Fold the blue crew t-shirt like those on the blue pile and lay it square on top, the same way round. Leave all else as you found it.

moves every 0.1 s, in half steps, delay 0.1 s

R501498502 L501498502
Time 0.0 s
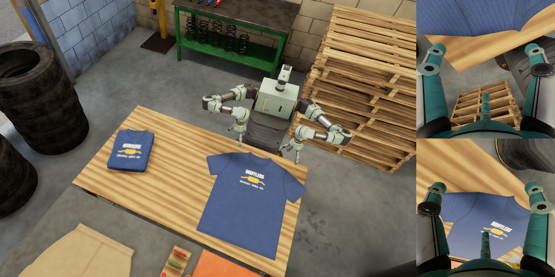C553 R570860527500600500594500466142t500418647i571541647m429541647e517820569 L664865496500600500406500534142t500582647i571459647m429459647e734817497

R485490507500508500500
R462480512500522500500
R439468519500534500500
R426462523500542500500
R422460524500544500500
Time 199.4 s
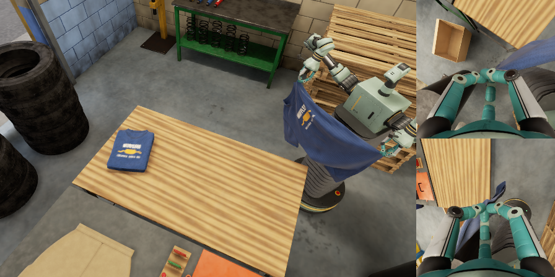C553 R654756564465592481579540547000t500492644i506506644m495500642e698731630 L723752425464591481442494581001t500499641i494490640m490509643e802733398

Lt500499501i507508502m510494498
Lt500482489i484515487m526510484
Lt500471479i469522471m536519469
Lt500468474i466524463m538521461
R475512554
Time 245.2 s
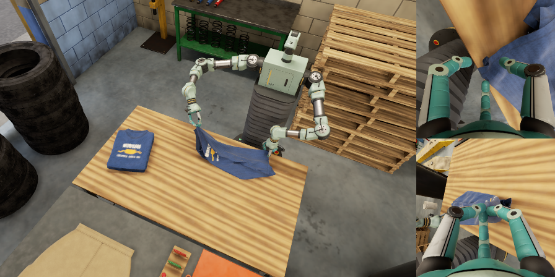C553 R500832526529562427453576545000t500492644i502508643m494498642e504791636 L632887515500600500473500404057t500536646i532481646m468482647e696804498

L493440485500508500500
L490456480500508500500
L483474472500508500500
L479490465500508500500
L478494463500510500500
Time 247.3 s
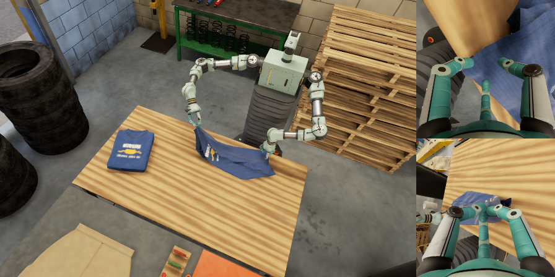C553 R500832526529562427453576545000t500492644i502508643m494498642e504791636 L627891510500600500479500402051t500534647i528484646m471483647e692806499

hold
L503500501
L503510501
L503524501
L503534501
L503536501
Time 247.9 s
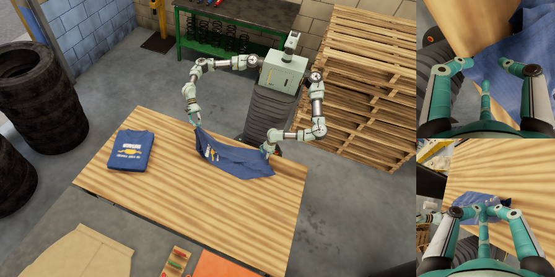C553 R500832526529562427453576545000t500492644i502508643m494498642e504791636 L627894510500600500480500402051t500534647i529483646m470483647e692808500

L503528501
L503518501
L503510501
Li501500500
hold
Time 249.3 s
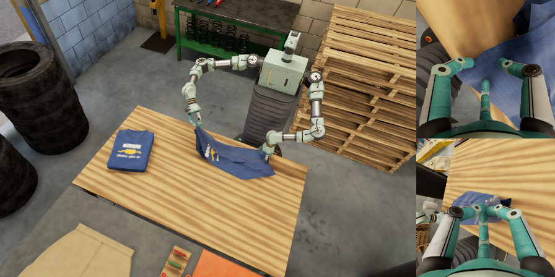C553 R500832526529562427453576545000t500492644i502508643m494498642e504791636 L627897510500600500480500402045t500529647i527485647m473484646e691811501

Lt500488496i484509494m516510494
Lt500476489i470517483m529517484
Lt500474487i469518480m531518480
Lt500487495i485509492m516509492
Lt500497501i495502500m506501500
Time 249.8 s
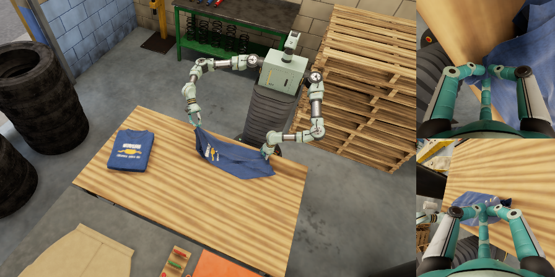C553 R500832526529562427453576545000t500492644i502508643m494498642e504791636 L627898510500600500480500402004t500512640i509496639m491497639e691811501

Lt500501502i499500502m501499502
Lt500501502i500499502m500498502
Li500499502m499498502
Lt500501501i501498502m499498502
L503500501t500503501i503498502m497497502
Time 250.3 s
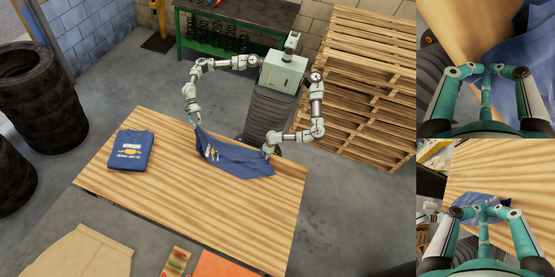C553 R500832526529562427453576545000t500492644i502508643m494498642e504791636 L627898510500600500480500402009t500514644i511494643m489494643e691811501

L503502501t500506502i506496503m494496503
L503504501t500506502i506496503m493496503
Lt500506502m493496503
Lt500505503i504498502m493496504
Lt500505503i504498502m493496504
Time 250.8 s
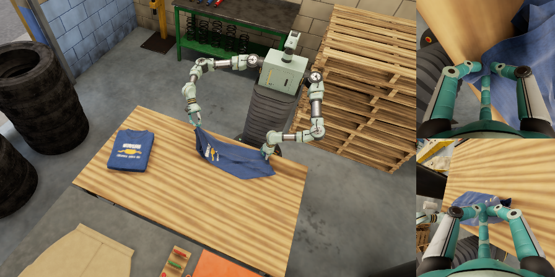C553 R500832526529562427453576545000t500492644i502508643m494498642e504791636 L627898510500600500480500402019t500518645i516491646m486492644e691811501

Lm493495504
L504506501t500505502i503498501m493495504
Li503498501m492495504
hold
Lt500502501i501499500m494496503
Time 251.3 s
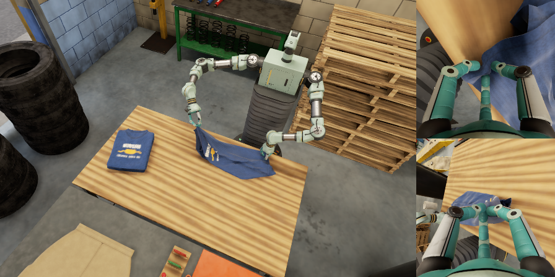C553 R500832526529562427453576545000t500492644i502508643m494498642e504791636 L627898510500600500480500402023t500520647i518489647m485491646e691811501

Lt500495500i496502500m501501501
L505504503m502502501
Lt500495500i495503500m502502501
L505504503500500500500t500498499i498501499m500501500
Lt500486493i482511490m516509491
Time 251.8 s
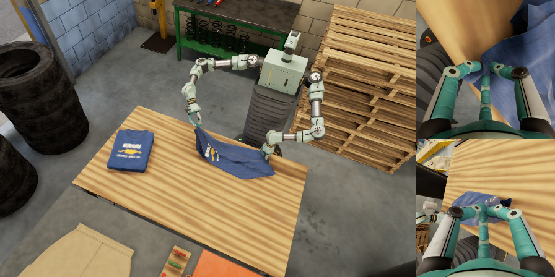C553 R499832526529562427453576545000t500492644i502508643m494498642e504791636 L627897510500600500480500402015t500515647i514492647m487493646e692811501

Lt500476486i471517478m528516479
Lt500477486i472516478m528516478
Lt500482489i476514482m523513483
Lt500484491i479512485m520511486
Lt500486492i481511487m518510488
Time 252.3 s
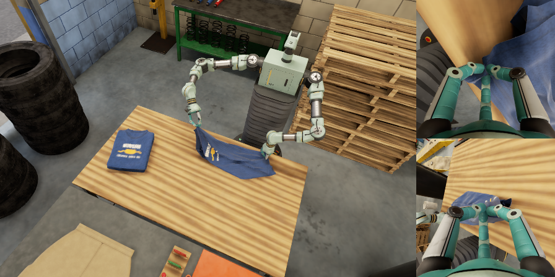C553 R500832526529562427453576545000t500492644i502508643m494498642e504791636 L627898510500600500480500402004t500509644i509495644m491496643e692811501

Lt500488493i484509489m515508490
Lt500486492i481511487m518510488
Lt500477484i471517475m528516476
L503502501t500473481i467519469m532518470
L503504501t500473480m532518469
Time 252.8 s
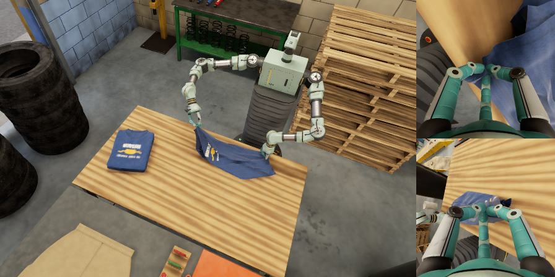C553 R499832526529562427453576545000t500492644i502508643m494498642e504791636 L627898510500600500480500402003t500509644i509495644m492496643e692811501

hold
hold
Lm532518470
hold
hold
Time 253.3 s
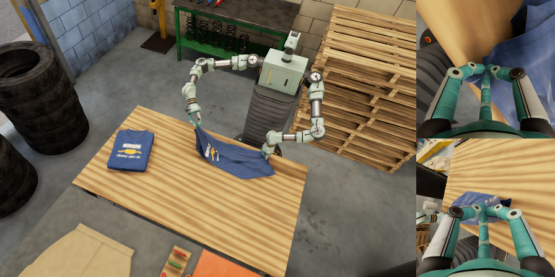C553 R500832526529562427453576545000t500492644i502508643m494498642e504791636 L627898510500600500480500402002t500509644i509495644m492496643e692811501

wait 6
R503496501500502500500 L504484501500502500500
R504496501500506500500 L504466501
R503496501500508500500 L504448499500504500500
R505496503501510502500 L505436496500504500500
R509490510504514505500 L511428488498504501500
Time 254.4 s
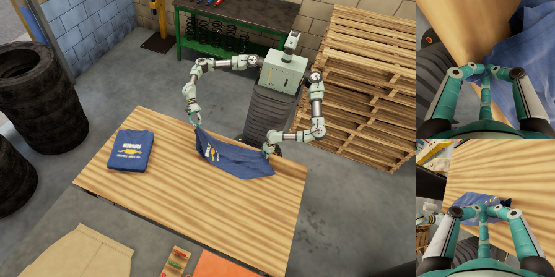C553 R499832526527562426455576547000t500492644i502508643m494498642e504791637 L627892509500600500478500402002t500509644i509495644m492496643e692807499

R515482514505520509500 L520424483498504501500i467519469
R520474517507524510500 L526420477496504501500
R522472518508526512500 L528420475496504501500
R522470518508526512500 L529420472496504501500
R520474519510526513500 L528420475496504501500
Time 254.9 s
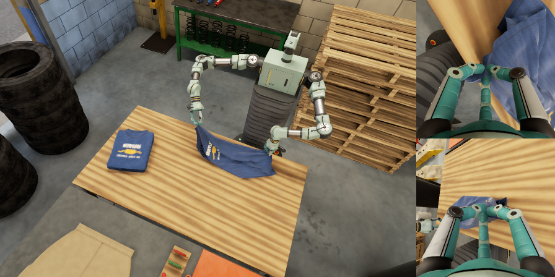C553 R502828529511567426458570557000t500492644i502508643m493498642e504786642 L631877505499600497475497403002t500509644i509495644m492496643e699797496

R519472519510526512500 L528418475496504501500
R519472519510526513500 L527418473496504501500
R519472519509526514500 L527418473496504501500
R520472517509526514500 L527418473496504501500
R520472517509526514500 L528418475496504501500
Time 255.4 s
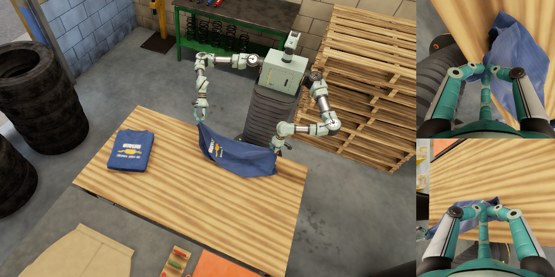C553 R504824532495571430462563567000t500492644i501508642m493498642e504783644 L635863500498600495473495404002t500509644i509495644m492496643e706785495

R520472517510526513500 L528418475496504501500
R520472517510528513500 L528418475496504501500
R520470517510526512500 L528418475496504501500
R523462514508524506500 L531418478494504502500
R526454509506520498500 L532416482492504502500
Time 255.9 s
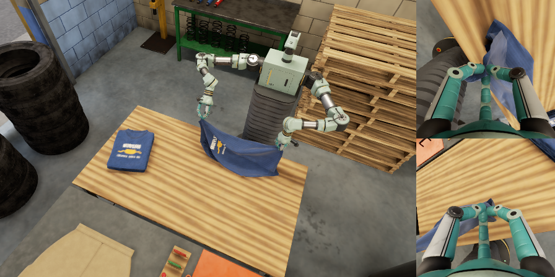C553 R507820535477574437470556577000t500492644i501508642m493498642e504783639 L640847494497600492471492405002t500509644i509495644m492496643e713775496

R527446506504516492500 L535416483492504502500
R528442504505514488500 L533416484492504502500
R528442504504514486500 L535418485492504502500
R528442504504514486500 L533418484490504503500
R530442503504514486500 L535416483490504503500
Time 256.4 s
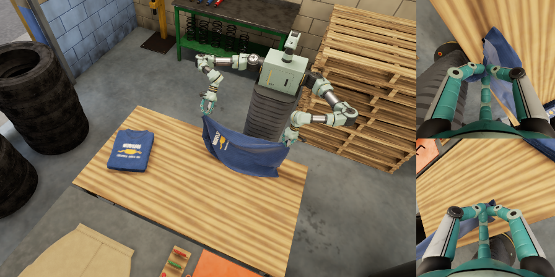C553 R513809536475578443484555582000t500492644i501508642m493498642e503780633 L647830490494599486468485406002t500509644i509495644m492496643e721765499

R530442503505514488500 L535416483492504502500
R530442503505514488500 L535416483492504502500e538452522
R529442506505514488500 L535416485492504502500e534454523
R529442506504514486500e501468462 L535416485490504503500e535456525
R528442504504514486500 L533416486490504503500e532460523
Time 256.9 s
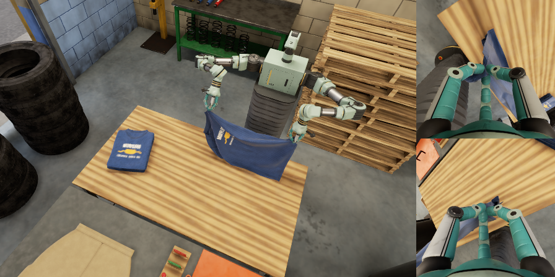C553 R518798537477582448496553585000t500492644i501508642m493498642e503775626 L653814486492598481465479408002t500509644i509495644m492496643e729756503

R528442504504514486500 L533416484490502503500
R526440504505514488500 L533416484490502503500
R523442506505512490500 L530418489492502502500
R521440508505512490500 L525418494490504503500
R518440511506510492500 L523418499490502503500
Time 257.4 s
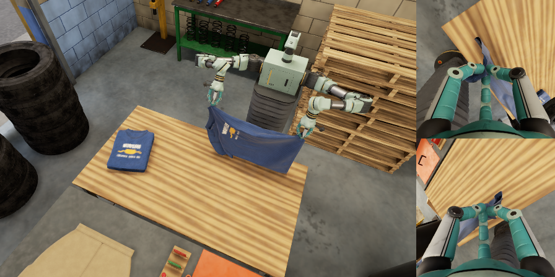C553 R522788537479585452507551586000t500492644i501508642m493498642e503768620 L659799483490597476464474410002t500509644i509495644m492496643e735749508

R519440513506510492500 L521418500490502503500
R517438514506510492500 L521418502490502503500
R519438513506510492500 L521420502490502503500
R518438511506510492500 L521420502490502503500
R518440511506510492500 L521420500490502503500
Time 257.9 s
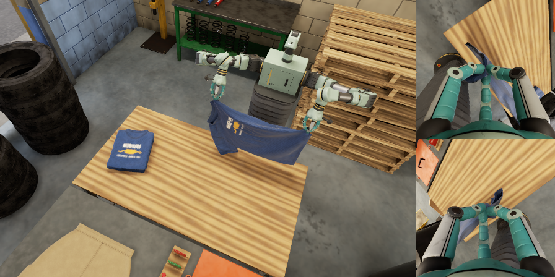C553 R526777539481588457516546587000t500492644i501508642m493498642e505760616 L663784483487594470464467413002t500509644i509495644m492496643e738743513

R518440511506512492500 L521418500490502503500
R519440513506512492500 L521418500490502503500
R519438513506510492500e516446491 L521418502490502503500
R516440512504510492500 L521424502492502502500
R511456509 L516444503
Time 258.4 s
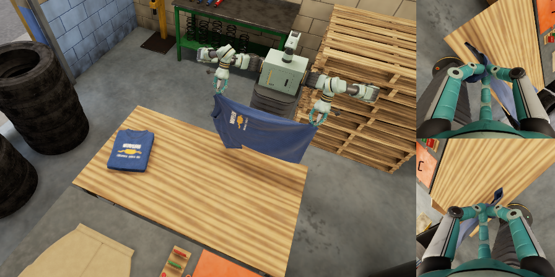C553 R529765541483591462525542587000t500492644i501508642m493498642e508750613 L666768482485592464463461416002t500509644i509495644m492496643e741737517

R506474506 L509468503496500501500
hold
hold
hold
hold
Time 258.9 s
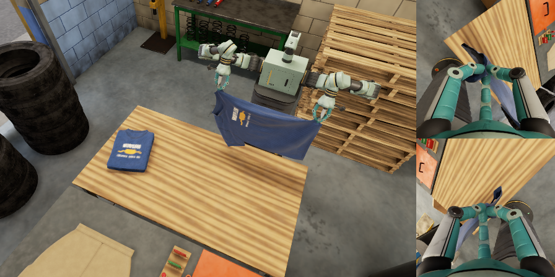C553 R530761542484591463528541587000t500492644i501508642m493498642e509747613 L668763482484591463463459416002t500509644i509495644m492496643e741735518

hold
hold
hold
R501498504
R499498504
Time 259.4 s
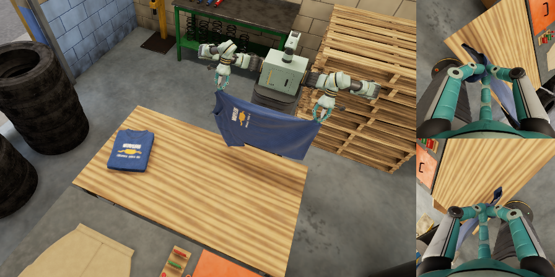C553 R530761542483591463528541587000t500492644i501508642m493498642e509747613 L668763482484591462463459416002t500509644i509495644m492496643e741735518

hold
R499498504 L501496504
L501496504
hold
hold
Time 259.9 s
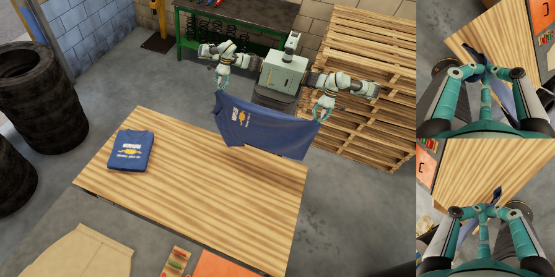C553 R530762542484591463528541587000t500492644i501508642m493498642e509747614 L668763482484591463463459416002t500509644i509495644m492496643e741735518

hold
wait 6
R510496512499502498500 L507494510
R518494517 L514492517
R524492524499504498500 L520488525501500502500
R530492528501504497500 L523488528
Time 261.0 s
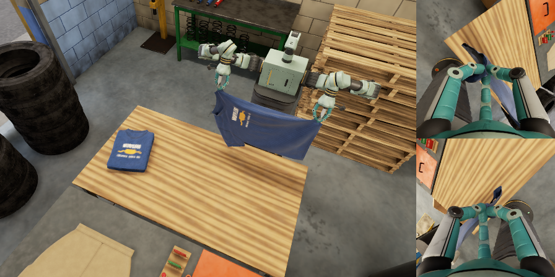C553 R531761543484591463529541587000t500492644i501508642m493498642e509747614 L669762483484591462463459416002t500509644i509495644m492496643e742735519

R534492535e502486514 L530490535
R538494543e502486518 L535492539
R540496546 L539496544
R540498548 L542496548
R541498550 L543498550
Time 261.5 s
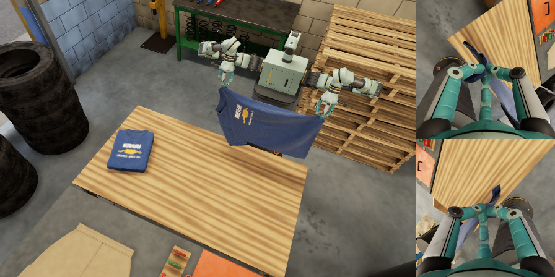C553 R538761551484592463530540586000t500492644i501508642m493498642e509745617 L675761490483591463464459416002t500509644i509495644m492496643e748737523

R541498550502500499500 L541496550502500499500
R541496550 L541496550
R540496548 L541496550
R541498550 L541498552
R540498548502500499500e504486513 L539498551501500497500
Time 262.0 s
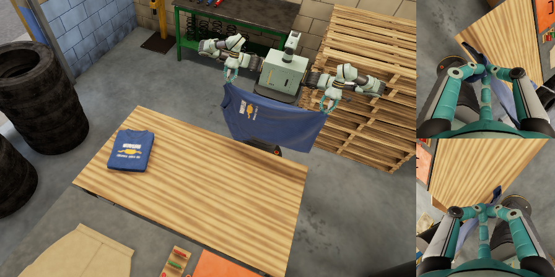C553 R546760561484592463531540587000t500492644i501508642m493498642e509743619 L683761501483592463464460416002t500509644i509495644m492496643e755739528

R532500542 L532500542
R525502532503500497500 L525502532
R518504524 L518502524502500499500
R515506521 L514504519504500499500
R512506519502500499500 L514504517
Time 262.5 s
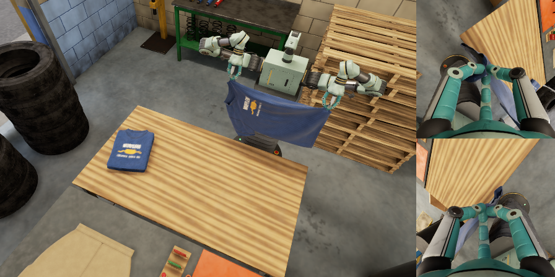C553 R551761567485592465531538587000t500492644i501508642m493498642e510742621 L688762507484592464463461416002t500509644i509495644m492496643e759741531

R512504519502500499500 L514504517
L511502515
R507500510
hold
hold
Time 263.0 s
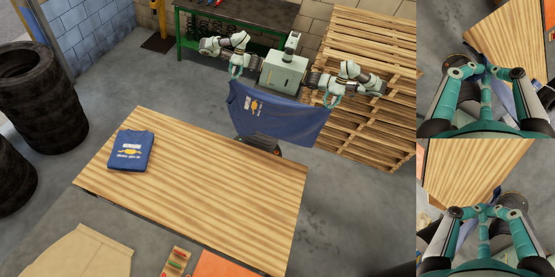C553 R553762569485593466531537587000t500492644i501508642m493498642e510742621 L690763509484592465463462415002t500509644i509495644m492496643e760742532

hold
hold
hold
hold
R501502504 L501502504
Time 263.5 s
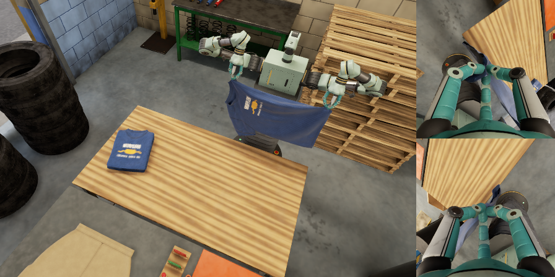C553 R553762569486593466531537588000t500492644i501508642m493498642e510742621 L690763509485593465463462415002t500509644i509495644m492496643e760742532

R501512504e499514498 L501512504e501508504
R499526503e499528498 L501526502e501522504
R499540503e499542498 L501540502e501538502
R499552503e499554498 L501552502e499552498
R501560504e499558498 L501558502e499558498
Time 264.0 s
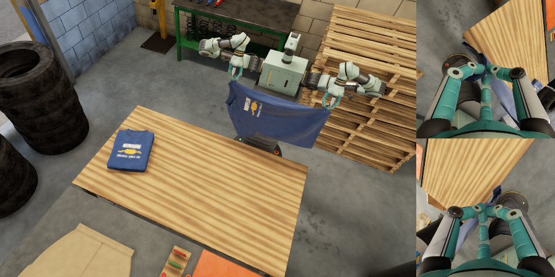C553 R553768569486593466531537588000t500492644i501508642m493498642e509748621 L690769509485593465463462415002t500509644i509495644m492496643e761747533

R501562504e499560498 L501560502e499560498
R501558504e499558498 L501558504e499558498
R501552504e499554498 L501552504e497554499
R501548502e501552497 L501548504e497552499
R501550502e501554497 L501550504e497554499
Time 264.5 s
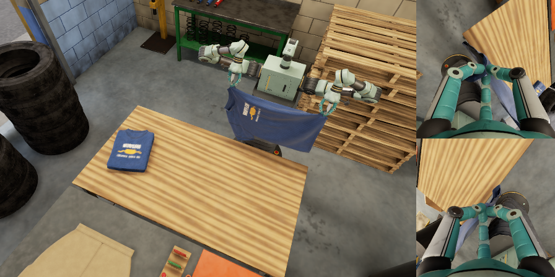C553 R553779569486593466531537587000t500492644i501508642m493498642e509759621 L690780509485592465463462415002t500509644i509495644m492496643e761759533

R501554502e501556497 L501554502e497556499
R501552502e501556497 L501552502e497556499
R501554502e501556497 L501552502e497556499
R501552504e501556497 L501552502e497556499
R501554504e499556498 L501554504e497556499
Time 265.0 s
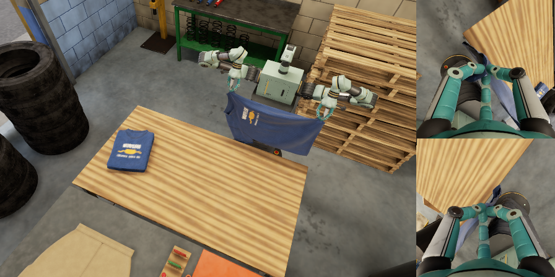C553 R553790569486593466531537587000t500492644i501508642m493498642e509770621 L690790509485593465463462415002t500509644i509495644m492496643e761770533

R501552504e499556498 L501552504e497554499
R501554502e499556498 L501552504e497554499
R501552502e499556498 L501552502e497554499
R501552502e500556500 L501552502e497554499
R501552504e500556500 L501552502e497554499
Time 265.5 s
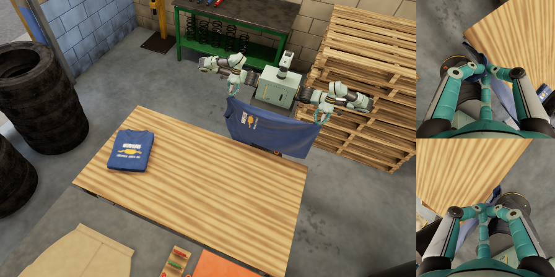C553 R553801569486593466531537587000t500492644i501508642m493498642e509781621 L690801509485592465463462415002t500509644i509495644m492496643e761781533

R501548504e502552499 L501548502e497552499
R501540504e504546499 L501538502e496546499
R501526502e504532499 L501526502e496532499
hold
hold
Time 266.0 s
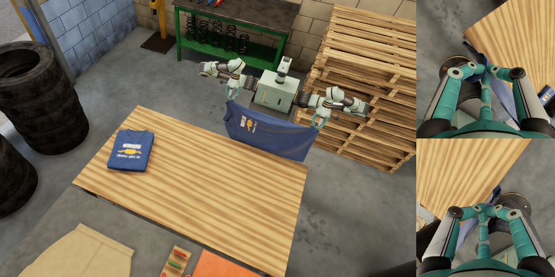C553 R553810569486593466531537588000t500492644i501508642m493498642e510789621 L690810509484592465463462415002t500509644i509495644m492496643e760789533

L501500504
hold
hold
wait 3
B505500500
B516500500
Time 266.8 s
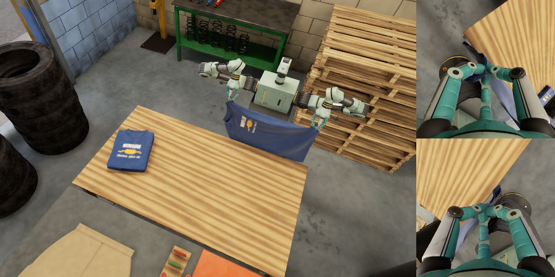C553 R553810569486593466531537587000t500492644i501508642m493498642e509790621 L690810509484592465463462415002t500509644i509495644m492496643e760789532

R497500499 B529500500
B540500500
B546500500
B547500500
B541500500
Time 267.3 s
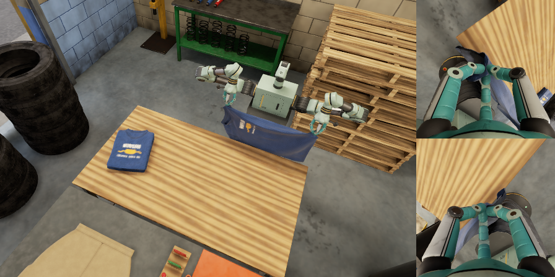C553 R545810552486593466531537588000t500492644i501508642m493498642e501790602 L682811492485593465463462415002t500509644i509495644m492496643e752789513

B532500500
B519500500
hold
hold
hold
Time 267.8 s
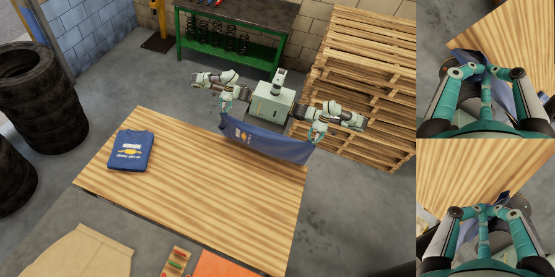C553 R541810542486593466531537587000t500492644i501508642m493498642e497789594 L678810482484592465463462415002t500509644i509495644m492496643e749790506

hold
hold
L496500495
hold
hold
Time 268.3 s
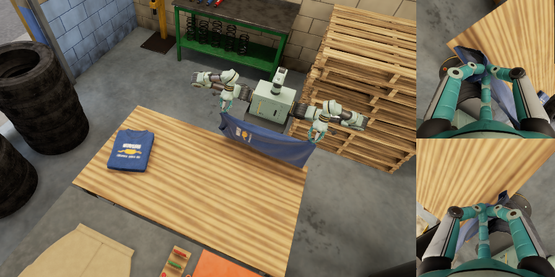C553 R541810541486593466531537588000t500492644i501508642m493498642e497790594 L678811481485593466463462415002t500509644i509495644m492496643e748789505

hold
hold
hold
hold
R501498502
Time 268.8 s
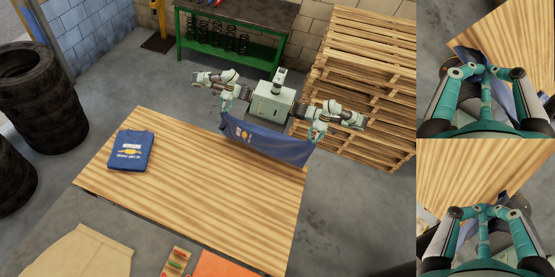C553 R541810542486593466531537587000t500492644i501508642m493498642e497790594 L678810482484592465463462415002t500509644i509495644m492496643e748789505

R501498502 L501498502
R492508488 L491508486
R481520466 L480522462
R471534446 L469534441
R465540435 L463540430
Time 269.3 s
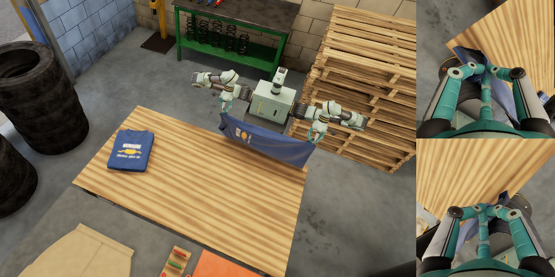C553 R540812539486593466531537587000t500492644i501508642m493498642e497792593 L676812479485592465463462415002t500509644i509495644m492496643e747790503

R465542433 L460542426
R465542433 L463540428500502500500
R465546435 L464546432
R467554435499502503500 L467552433
R467560435 L468560432
